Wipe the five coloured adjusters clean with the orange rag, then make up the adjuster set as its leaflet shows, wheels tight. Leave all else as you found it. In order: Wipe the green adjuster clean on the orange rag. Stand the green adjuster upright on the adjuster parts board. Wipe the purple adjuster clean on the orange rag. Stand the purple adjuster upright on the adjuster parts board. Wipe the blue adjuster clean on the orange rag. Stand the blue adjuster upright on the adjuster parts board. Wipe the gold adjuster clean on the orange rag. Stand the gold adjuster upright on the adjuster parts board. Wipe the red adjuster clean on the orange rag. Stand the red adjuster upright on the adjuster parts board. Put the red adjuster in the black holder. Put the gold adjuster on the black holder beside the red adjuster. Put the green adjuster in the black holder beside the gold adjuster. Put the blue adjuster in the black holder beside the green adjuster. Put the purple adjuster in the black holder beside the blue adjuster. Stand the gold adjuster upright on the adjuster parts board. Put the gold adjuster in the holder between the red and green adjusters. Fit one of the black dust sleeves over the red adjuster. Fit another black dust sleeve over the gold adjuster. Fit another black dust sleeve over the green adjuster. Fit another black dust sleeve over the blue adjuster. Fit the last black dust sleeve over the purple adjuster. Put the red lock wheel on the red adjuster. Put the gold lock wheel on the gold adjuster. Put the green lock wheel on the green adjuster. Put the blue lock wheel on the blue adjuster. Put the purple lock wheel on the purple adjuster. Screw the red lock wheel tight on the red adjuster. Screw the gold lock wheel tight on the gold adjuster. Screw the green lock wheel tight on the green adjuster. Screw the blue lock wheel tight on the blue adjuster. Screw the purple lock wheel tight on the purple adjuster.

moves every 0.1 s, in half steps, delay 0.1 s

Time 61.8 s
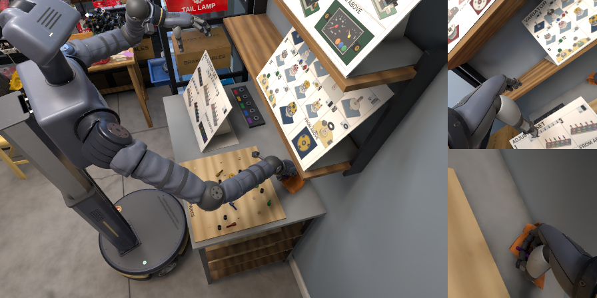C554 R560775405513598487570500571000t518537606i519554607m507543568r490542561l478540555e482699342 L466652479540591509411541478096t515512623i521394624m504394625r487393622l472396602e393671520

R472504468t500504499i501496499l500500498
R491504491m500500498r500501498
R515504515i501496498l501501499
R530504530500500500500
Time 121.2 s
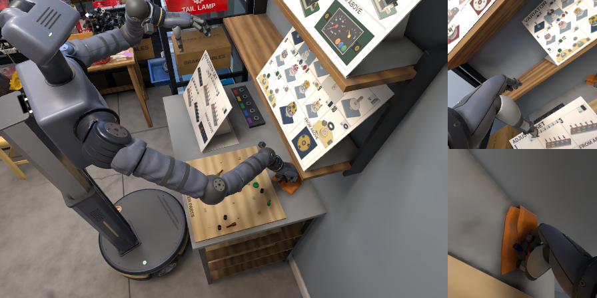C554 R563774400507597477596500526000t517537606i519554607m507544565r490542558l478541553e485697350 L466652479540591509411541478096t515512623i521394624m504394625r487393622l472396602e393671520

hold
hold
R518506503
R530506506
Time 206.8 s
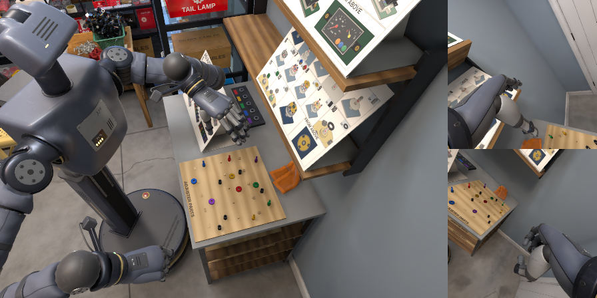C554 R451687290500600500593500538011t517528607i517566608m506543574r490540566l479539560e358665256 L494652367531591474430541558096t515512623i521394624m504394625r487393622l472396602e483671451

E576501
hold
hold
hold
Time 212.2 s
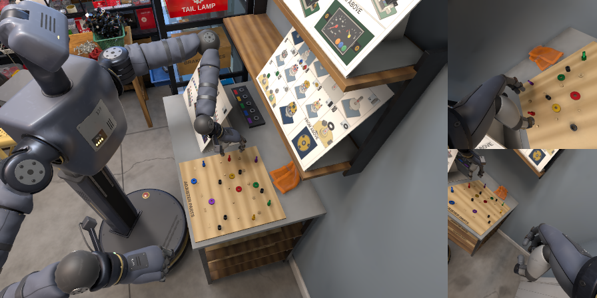C554 R451687290500600500593500538011t517528607i517566608m506543574r490540566l479539560e358665256 L501742418500600500409500458056t515489624i524419625m506417625r490460566l479461560e478656478

L489568541500456500500t500490500i500512500m500512500
L490556533500462500500t500491500i500507500m500512500
L492540523500472500500t500493500i500505500m501505500
L495524513500484500500t500497500i500503500m501505500
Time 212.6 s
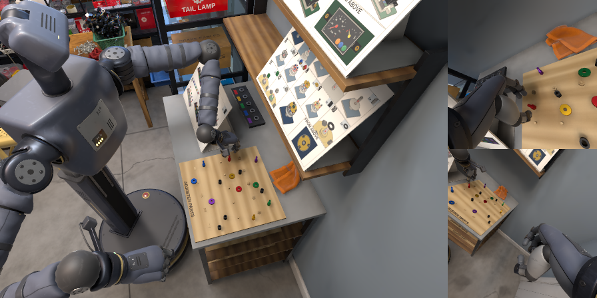C554 R451687290500600500593500538011t517528607i517566608m506543574r490540566l479539560e358665255 L499754425500600500424500435031t515476624i524430625m506430625r490460566l479461560e478664476

Li500501500m500501500
L499502502t500494499i500504500m500505499r500500499l500500499e496510505
L500500500t500499500i500501500m500501500
Lt500494499i500504499m500504499
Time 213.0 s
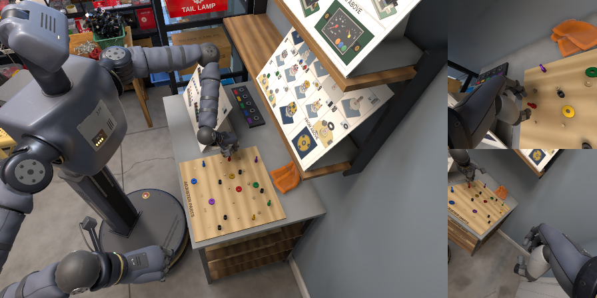C554 R451687290500600500593500538011t517528607i517566608m506543574r490540566l479539560e358665256 L499756426500600500425500433024t515472624i524434625m506434625r490460566l479461559e477666477

Lt500501500i500499500m500499500r500500501
Lr500500501l500500501
L500506500500502500500
L499514502500506500500
L499526502500508500500
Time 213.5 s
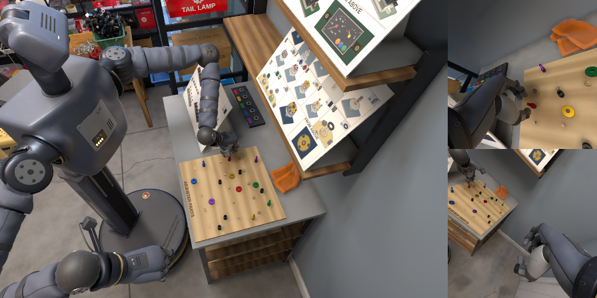C554 R451687290500600500593500538011t517528607i517566608m506543574r490540566l479539560e358665256 L499757426500600500424500435025t515473624i524433625m506433625r490460567l479461560e477666477

L499536502500508500500
L500540500500508500500
L499538502e492532499
L500528500e490530503
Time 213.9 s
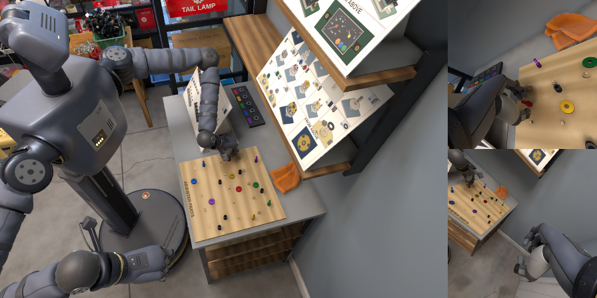C554 R451687290500600500593500538011t517528607i517566608m506543574r490540566l479539560e358665256 L499765426500600500421500439025t515473624i524433625m506433625r490460567l479461560e476671476

L499516502
L500506500
hold
hold
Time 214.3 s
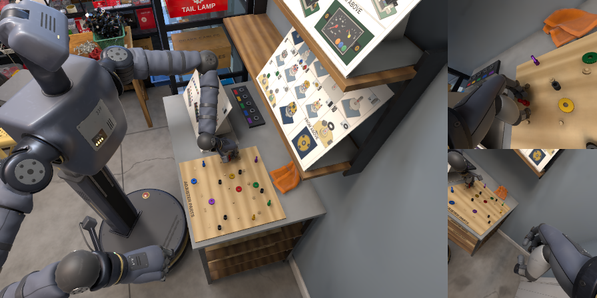C554 R451687290500600500593500538011t517528607i517566608m506543574r490540566l479539560e358665256 L499767426500600500421500439025t515473624i524433625m506433625r490460567l479461560e476674476

Li500501500
Lt500496500i500505500m500504500
hold
Li500505500m500504500
Lt500497500i500505500m500505500
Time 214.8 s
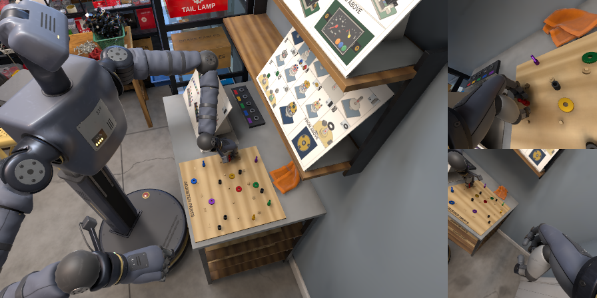C554 R451687290500600500593500538011t517528607i517566608m506543574r490540566l479539560e358665256 L498767426500600500421500439017t515470624i524438625m506437625r490460567l479461560e476674476

Lt500497500i500505500
Lt500497500i500506500m500505500
L500500500t500497500i500506500m500505500
Lt500497500i500506500m500505500
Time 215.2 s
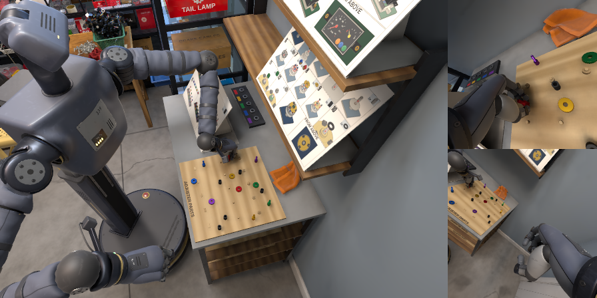C554 R451687290500600500593500538011t517528607i517566608m506543574r490540566l479539560e358665256 L499767426500600500421500439009t515467624i524444626m507442625r490460567l479461560e476673476

Lt499500500i500503500m500501500
Lt500495499i499502499m500501499r500500499l500500499
Lt501490497i499503498m499503498r500500497l500500497
Lt502488496m499504497l501500497
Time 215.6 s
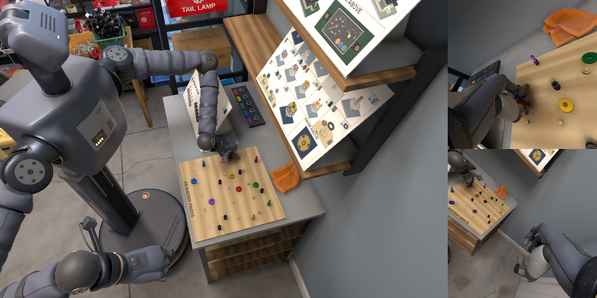C554 R451687290500600500593500538011t517528607i517566608m506543574r490540566l479539560e358665256 L499767426500600500421500439006t515466624i524446626m506443625r490460565l479461559e476674476

Li499504498m500505498r500500497
L500498500t501490497i498506498m500507498r500500497l501499497
L500494500i498507498m500506498
L504480501500498500500r500500497
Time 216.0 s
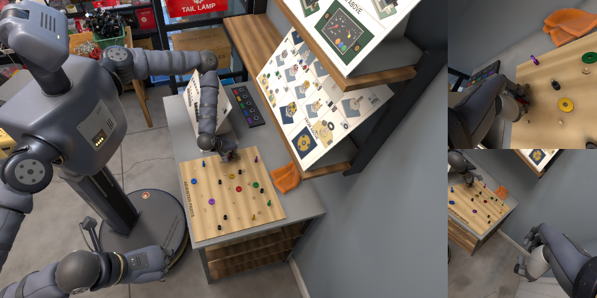C554 R451687290500600500593500538011t517528607i517566608m506543574r490540566l479539560e358665256 L499767426500600500421500439004t515464624i524446626m506444625r490460562l479460555e476673476

L510464502r500500497l500500498
L526452503500494500500
L545442506500486500500r500499497l500500498
L571448511500480500500e508470496
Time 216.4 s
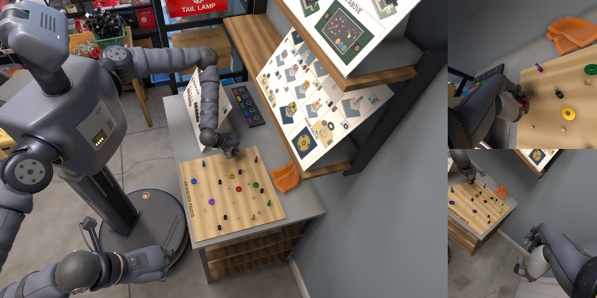C554 R451687290500600500593500538011t517528607i517566608m506543574r490540566l479539560e358665256 L504757427500600500424500435004t515464624i524447626m506444625r491460559l479460553e476669479

L596462512500474500500e513476483
L609478517499470502500r499499499l500499499e514488473
L612488520499468502500e515500465
L598494536502468501500e511502470
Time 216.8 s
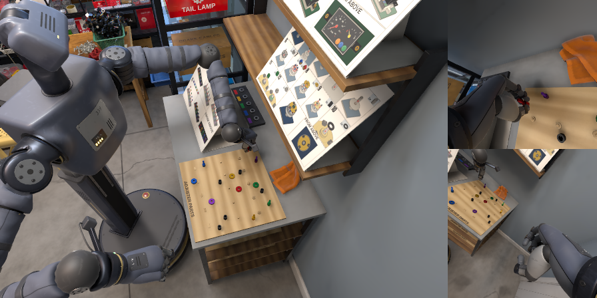C554 R451687290500600500593500538011t517528607i517566608m506543574r490540566l479539560e358665256 L526752430499600500440499420004t515464624i524447626m506444625r490458557l479459552e479666474

L571498556500468500500r500499499l500499499e505504487
L541500581500468500500e494498515
L510500606500468500500
L489500617501470498500
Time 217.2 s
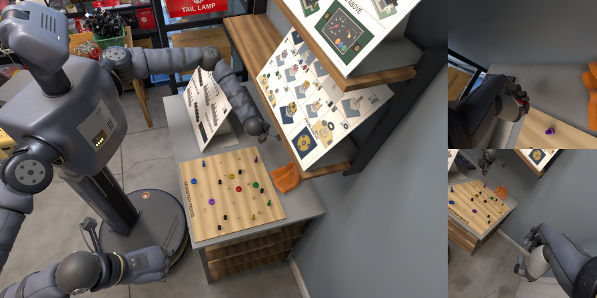C554 R451687290500600500593500538011t517528607i517566608m506543574r490540566l479539560e359665256 L536752446498600499460499408004t515464624i524447626m506444625r490458556l478458551e478666476

L478502624501472498500
L474502623501474498500
L472500622501474498500e461486565
L470502621501476498500
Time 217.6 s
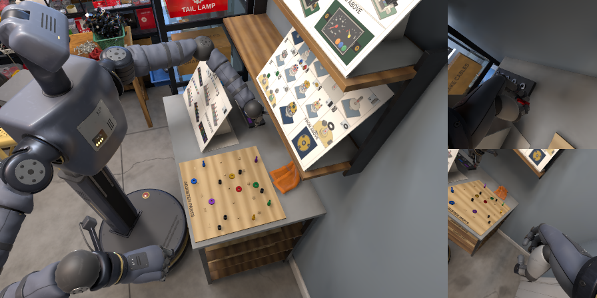C554 R451687290500600500593500538011t517528607i517566608m506543574r490540566l479539560e359665256 L531752473500600499480499402004t515464624i524447626m506444625r490458556l478458551e470664491

L468504621501478498500
L468504622503478499500
L468504622503478497500
L468502622503478497500e460488541
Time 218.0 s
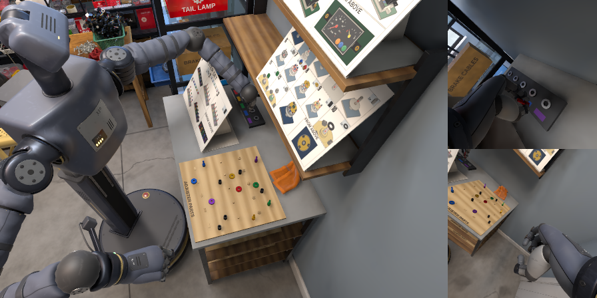C554 R451687290500600500593500538011t517528607i517566608m506543574r490540566l479539560e359665256 L524753499501600500496501400004t515464624i524447626m506444625r490458556l478458551e460663502

L470502623501478498500
L470504621501478498500
L471506619503476499500
L482510608500474500500
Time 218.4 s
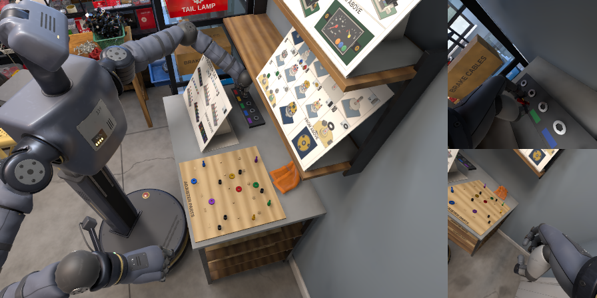C554 R451687290500600500593500538011t517528607i517566608m506543574r490540566l479539560e358665256 L518754525502600502513501401004t515464624i524447626m506444625r490458556l478458551e453662509

L493516595497472503500
L502522571499476504500
L502526546499484502500
L500522523499492502500
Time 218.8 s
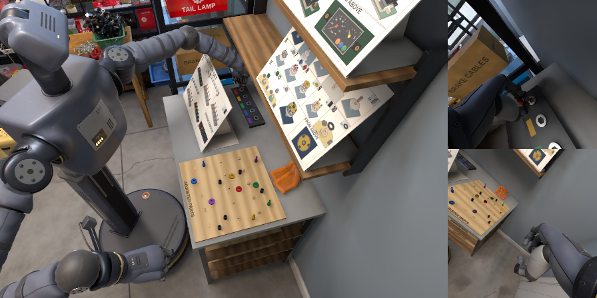C554 R451687290500600500593500538011t517528607i517566608m506543574r490540566l479539560e358665256 L517758541500600500529500404004t515464624i524447626m506444625r490458556l478458551e456667505

L498512510
L499504502
hold
L500500500
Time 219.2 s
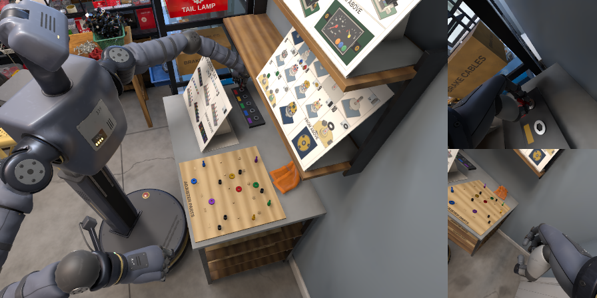C554 R451687290500600500593500538011t517528607i517566608m506543574r490540566l479539560e358665256 L517760542500600500531500405004t515464624i524447626m506444625r490458556l478458551e457669503

Li498507497r500499500
hold
L500504500504500500500
L502510501511498498500
L504514501513498499500
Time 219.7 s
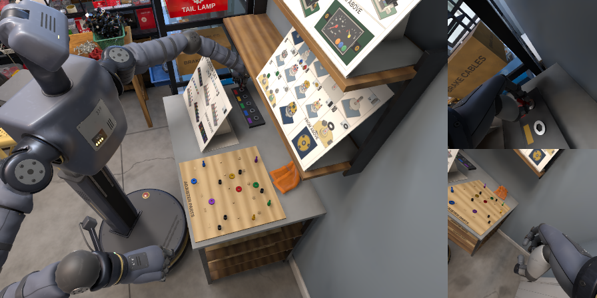C554 R451687290500600500593500538011t517528607i517566608m506543574r490540566l479539560e358665256 L517761542500600502531502405004t515464624i524447625m506444625r490457556l478458551e458670503

L502516501509500499500
L500514500
L500510500
L500506500
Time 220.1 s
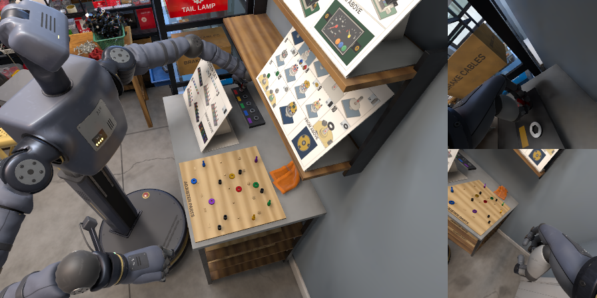C554 R451687290500600500593500538011t517528607i517566608m506543574r490540566l479539560e358665256 L517764543501600507531507405004t515464624i524447625m506444625r490457556l478458551e459672501

hold
hold
hold
Li498505498
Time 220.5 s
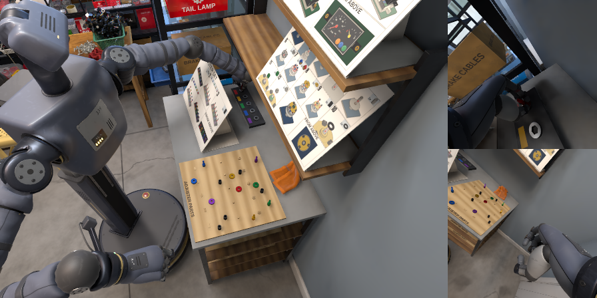C554 R451687290500600500593500538011t517528607i517566608m506543574r490540566l479539560e358665256 L517764543501600507531507405004t515464624i524447625m506444625r490457556l478458551e459672500

Lt501495499i499502499m500502499
Lt500501500i501500500m500499500
Lt500502500i500499500m500498500
Lt500503500i500498500m500497500
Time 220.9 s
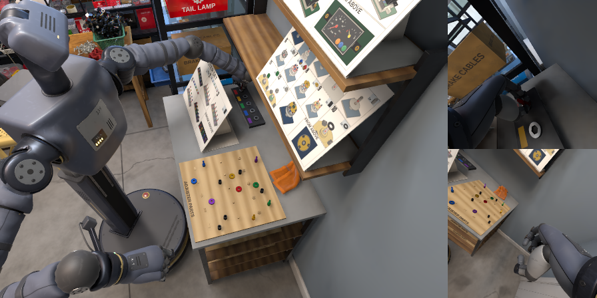C554 R451687290500600500593500538011t517528607i517566608m506543574r490540566l479539560e358665256 L517764543501600507531507405006t515465624i525446626m506443625r490457556l478458551e459672500

Lt500504500i500496500m500496500
L500500500t500507500i501487500m500492500r500501502l500501502
Lt500505500i500490500r500503504l500501503
Lt500502500r500502507l501503504
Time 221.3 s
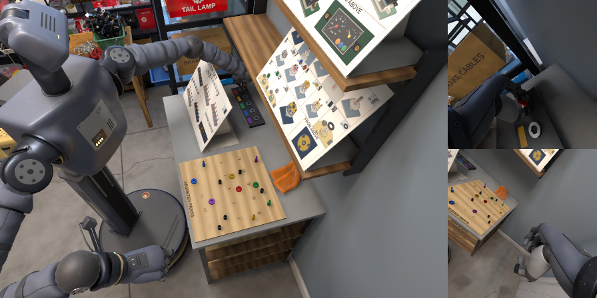C554 R451687290500600500593500538011t517528607i517566608m506543574r490540566l479539560e358665256 L517764543501600507531507405019t514471624i525438626m506437625r490458557l478459552e460672500

Ll501501505
Li499500500r500500504
Ll500500503
Lr500500502
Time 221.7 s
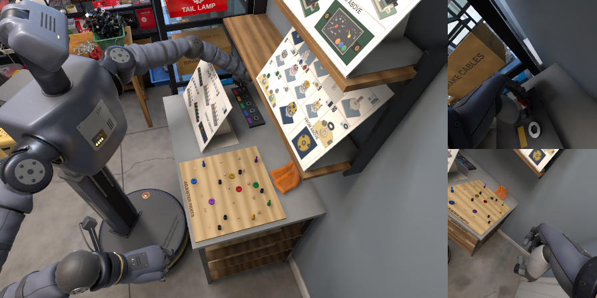C554 R451687290500600500593500538011t517528607i517566608m506543574r490540566l479539560e358665256 L517764543501600507531507405023t515472624i524434626m506434625r490459564l479461557e460672500

Ll500500502
Lr500500502
Lt500502500i500499500m500499500
L500498500
L500494500
L499484502
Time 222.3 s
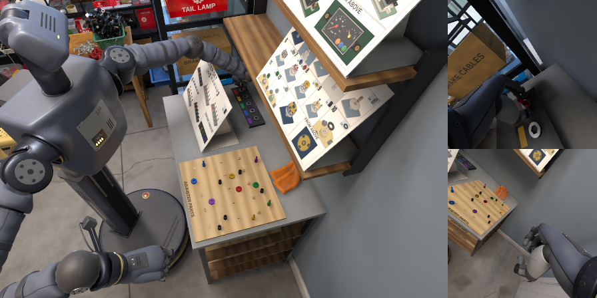C554 R451687290500600500593500538011t517528607i517566608m506543574r490540566l479539560e358665256 L517764543501600507531507405025t514474624i524433626m506433625r490459566l479461559e459672501

L499474502e496476511
L501464498
L502458494501502498500
L496460494503510499500
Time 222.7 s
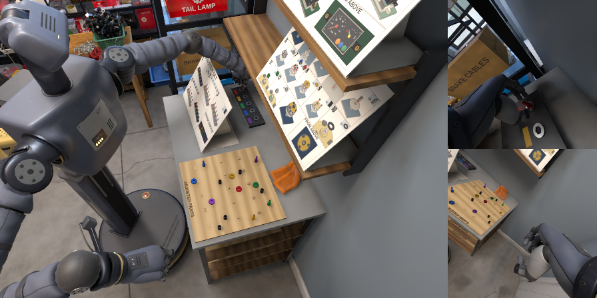C554 R451687290500600500593500538011t517528607i517566608m506543574r490540566l479539560e358665256 L517757542501600508530507405026t514474624i524433626m506433625r490459566l479461559e457666504

L489466496504520500500
L493476474504528500500
L507486441503532499500
L524494406502532501500
